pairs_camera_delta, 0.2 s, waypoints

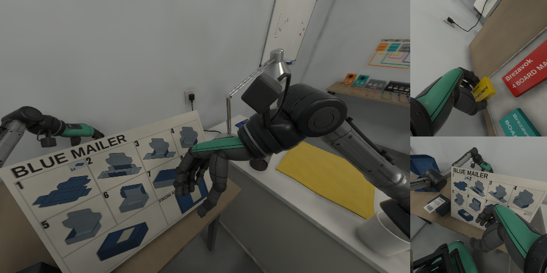R -23 109 242, -36 93 6, -71 -32 63, 40, tips 15 19 124, 21 75 125, 4 74 125, -12 75 122, -28 77 109. L -492 46 591, -23 68 69, -65 42 -63, 40, tips 16 -23 124, 21 -78 125, 4 -78 126, -13 -75 121, -27 -74 109. Base. Camera 1204, 2 -82 -58

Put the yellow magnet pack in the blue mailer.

R: position x=+0 y=+0 z=+0 grip=+1 thumb thumb_x=+0 thumb_y=+0 thumb_z=+0 index index_x=+0 index_y=+0 index_z=+0 middle middle_x=+0 middle_y=+0 middle_z=+0 ring ring_x=+0 ring_y=+0 ring_z=+0 little little_x=+0 little_y=+1 little_z=+0 | L: position x=-34 y=+3 z=-38 rotation rx=-3.9 ry=-1.3 rz=+1.4 grip=-15 thumb thumb_x=+1 thumb_y=-18 thumb_z=-5 index index_x=+0 index_y=+14 index_z=-2 middle middle_x=+0 middle_y=+8 middle_z=-2 ring ring_x=+0 ring_y=+0 ring_z=+0 little little_x=+0 little_y=+0 little_z=+0 | base forward=+0 left=+0 turn_left=+0.0
